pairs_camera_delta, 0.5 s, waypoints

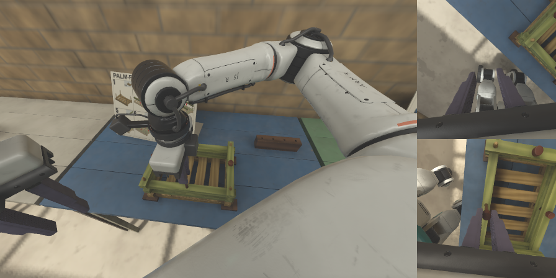R -67 102 387, 0 66 75, 11 -74 66, 16. L -271 146 264, 0 66 75, 72 -52 46, 42. Base. Camera 1332, 0 -67 -75

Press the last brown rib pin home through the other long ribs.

R: position x=-1 y=+9 z=+11 rotation rx=+0.0 ry=+0.0 rz=+0.0 grip=-16 | base forward=+0 left=+0 turn_left=+0.0
